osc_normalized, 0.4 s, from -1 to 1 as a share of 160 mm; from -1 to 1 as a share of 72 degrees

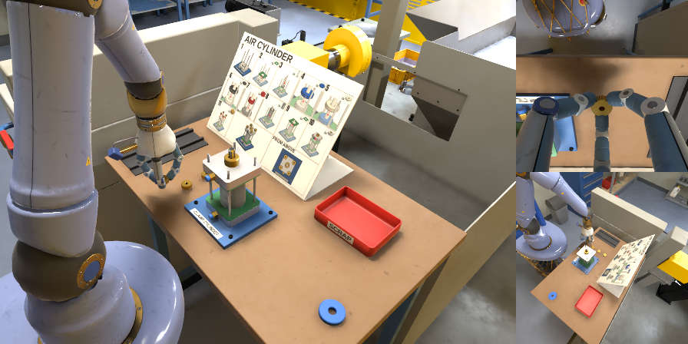R 347 210 63, 0 0 -100, 58 81 0, 19, tips 0 -17 144, 14 7 144, -17 10 145. Base. Camera 1 -407 646, 57 52 -64, 69 -72 3

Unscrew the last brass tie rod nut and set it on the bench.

[-0.001, -0.004, -0.185, -0.002, 0.003, -0.001, 0.76, 0.000, -0.007, 0.010, 0.000, 0.000, 0.000, 0.000, 0.000, 0.000, 0.000, 0.000, 0.000]
